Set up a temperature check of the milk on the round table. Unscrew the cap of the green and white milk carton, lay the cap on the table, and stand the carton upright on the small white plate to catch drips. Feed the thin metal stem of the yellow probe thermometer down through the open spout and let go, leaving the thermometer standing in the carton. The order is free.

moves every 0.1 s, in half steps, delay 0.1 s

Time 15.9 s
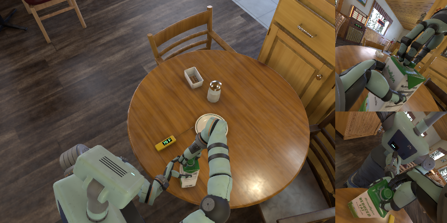C558 R513771357500600500409500459036t513515605i520564606m505563605e525721298 L510788356596523513514500401062t514498605i519424605m504424605e432822370

Rt500510500i500494500m500495500
R498498500t500505500i500499500m500499500
R498498500500484500500t501511497i499494498m500494497
R498498498500452500500t502523491i498487495m499487494
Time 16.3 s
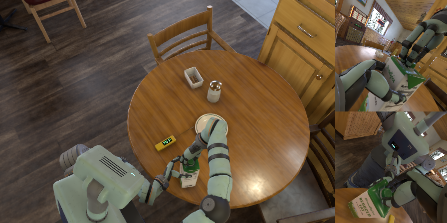C558 R512771357500600500409500459022t513521605i520557606m505556606e525721298 L510788356596523513514500401062t514498605i519424605m504423605e432822370

R498498498500432500500t503531485i498482493m499483492
R498496498500426498500m499485493
R498494498500424498500t500532485i498481493m500484493
R498494496500424498500i497480493m501486494
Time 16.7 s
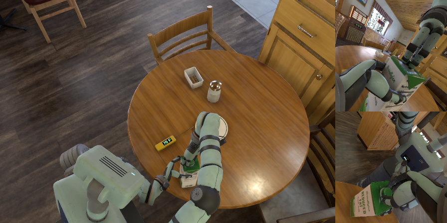C558 R512772357500600500436500424017t518524604i520556605m504552604e516719306 L511788356596524513514500401062t514499605i519424605m504424605e432822370

R498494496500424498500t494531486
R500494496500424500500 Lt498466495m500512499
R500494496500440500500t490531485m500489494
R500496496500472498500t489531486
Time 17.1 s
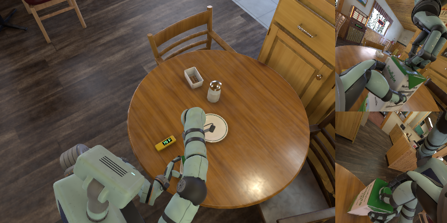C558 R512772357499600500487500401016t523524604i520555605m505550604e507714310 L511788357596523514514500401062t514499605i519424605m504424605e433822370

R500496498t492530486i498482493
R500496498500498500500
R498496498t500529488i497484495m500484493
Rt503528488i496486495
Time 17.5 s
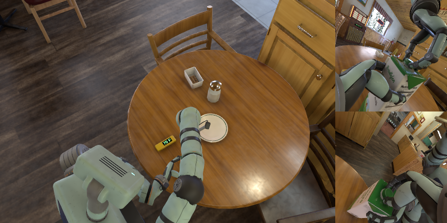C558 R513772356500600500500500400018t509524604i522553605m505555605e506712310 L510788356596523513514499401062t513499604i519424605m505424605e432822370

R498496498500482500500t505525491i497489496m500486494 L504500500500508500500t498471497i499520499m500510499
R498496496500450500500t505522492i498490496m499487495 L504498502500520500500t498474498i499517499
R496494498502428500500t505520493m499488495 L502498504500530502500t498477499i499516500m500509500
R496494498502420500500t503519494i497491497 L501498506500534502500t498479499i499515500m500508500
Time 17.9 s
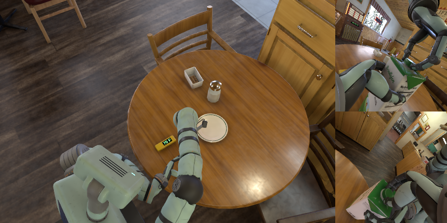C558 R513771356500600499518499402018t509523604i521553605m506555606e504710309 L511788357597523507507499400062t512498604i519424605m505423605e432821376

R498496496500420500500t502515496i497492498m499490496 L501496506500534502500t498480499i499514500e489442606
R500496496500420500500 L500496504500534500500i499513500m500507500
R500496496500418502500 L500496504500534500500t499480500i499512500
R498496496500420502500 L500496504500534502500t500481500m500506500
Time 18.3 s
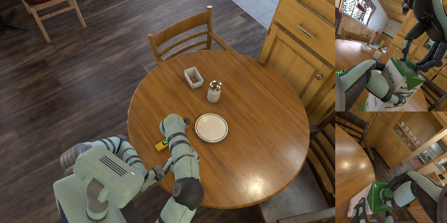C558 R513771356501600500571499430019t512522604i520554606m505554605e505703304 L511788357596523482482499402063t511499604i518425606m504424606e429810396

R498496496500420500500 L500496504502534502500i499511500
R500496498500420500500 L503496506502534500500
R500496498500420500500 L503496506500534500500t501481500
R500496496500420502500 L502498504500534500500
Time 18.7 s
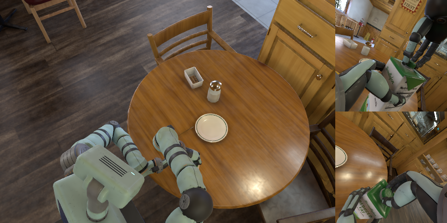C558 R513771356501600499599499484019t512522604i520554606m505554605e510699294 L511788358588524459458500409063t511500604i517425606m504424606e421800409

R500496496500420502500 L502498504500534500500
R500496496502420502500 L502498504500534500500
R500496498500420502500 L502496502500534500500e481426543
R500496498500420502500 L504496503500534500500e498390549
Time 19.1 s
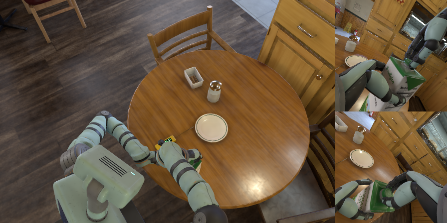C558 R513771356500600500590500544019t512522604i520554606m505554605e519699282 L512788358575524438436500423063t511500604i517425606m504424606e413791417

R502496498500422502500 L505496505500534500500e505390540
R502496496500422502500 L504496503500534500500
R500496496500420502500 L504496503500534502500
R500496498500420502500 L504496503500534502500
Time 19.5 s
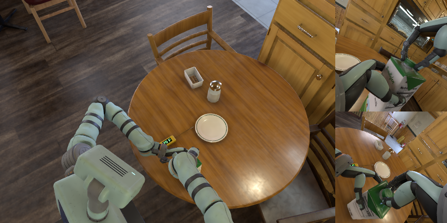C558 R513771357500600499548500588019t512522604i520554606m504554605e529705270 L512788358557523421419500442063t511500604i517425606m504424606e412771425

R500496500502440502500 L502496504500526500500t503482500m499506499
R500492498502474502500 L498498502502512500500
R500486498500498500500
R500478498500508500500
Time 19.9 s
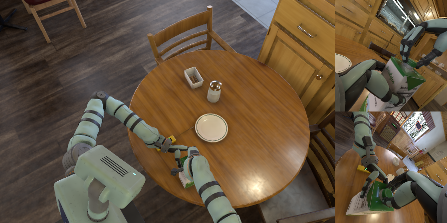C558 R513770357500600500507500600019t511522604i520554606m505554605e534711264 L513788359541524412410499457063t512500604i517425606m504424606e413765426

R509476493500512502500t502517495i499491497m501492497
R527478489500516502500 L500496498
R546484480500520500500
R565490474500522500500
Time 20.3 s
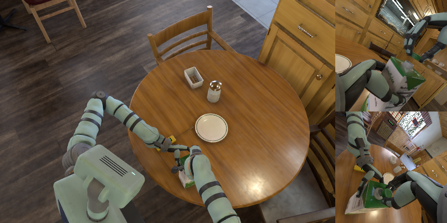C558 R516766356500600500516500599019t511522604i520554605m506554605e534710262 L512788359541524412410500457063t512500604i517425606m504424606e413765426

R577496470500524500500
R579500468500522498500t503516495m499492497
R571500471500520498500e504506479
R560500477500516500500e500500484
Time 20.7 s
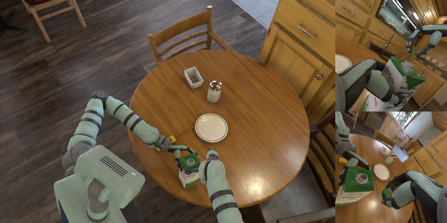C558 R532765350500600500532500595019t512522604i521554605m506554605e535711255 L513788359541524412410500457063t512500604i517425606m504424606e413765426

R538498483500510500500e503506492
R515498492500506498500
hold
hold
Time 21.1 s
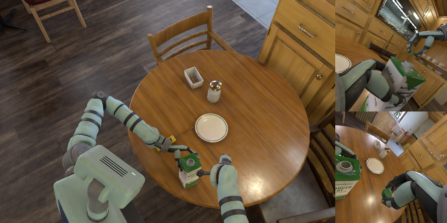C558 R542766347500600500540500591019t512522604i521554605m505554605e535712251 L513788359541524412410500457063t512500604i517425606m503424606e413765426

hold
hold
R498508498t503519494i498489496m500491496 L498490498t503479500i500513500
R498522498t504521493m500490496 L498482498t504476499i500514499m500507499
